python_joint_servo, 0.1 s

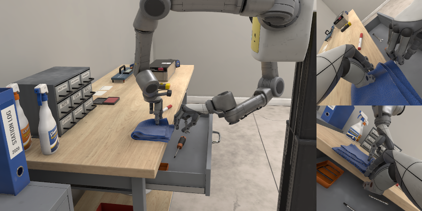R joints -13 5 -54 96 -72 -46 76, 424 35 160, 50 5 -86, 86 9 51, 14, tips 16 36 134, 26 66 135, 7 66 136, -11 44 71. L joints 95 25 -134 87 -148 -14 -123, 529 43 192, 0 0 -100, -2 100 0, 3, tips 17 -38 135, 26 -57 136, 7 -59 135, -11 -44 69. Torso joints 924. Camera 282 1288 688, 18 -93 -32, -98 -18 -3
right.servo_j([-0.230, 0.084, -0.947, 1.673, -1.248, -0.810, 1.327])
right.gripper.move(0.014)
right.move_thumb(0.016, 0.036, 0.134)
right.move_index(0.026, 0.066, 0.135)
right.move_middle(0.007, 0.066, 0.136)
right.move_ring(-0.011, 0.044, 0.071)
left.servo_j([1.658, 0.443, -2.336, 1.520, -2.580, -0.240, -2.140])
left.gripper.move(0.003)
left.move_thumb(0.017, -0.038, 0.135)
left.move_index(0.026, -0.057, 0.136)
left.move_middle(0.007, -0.059, 0.135)
left.move_ring(-0.011, -0.044, 0.069)
torso.move(0.924)

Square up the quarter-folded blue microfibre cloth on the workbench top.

right.servo_j([-0.220, 0.104, -0.952, 1.634, -1.364, -0.793, 1.458])
right.move_index(0.026, 0.065, 0.136)
left.servo_j([1.656, 0.449, -2.331, 1.533, -2.578, -0.229, -2.147])
left.gripper.move(0.000)
left.move_thumb(0.017, -0.041, 0.134)
left.move_index(0.025, -0.055, 0.134)
left.move_middle(0.007, -0.058, 0.135)
left.move_ring(-0.011, -0.044, 0.070)
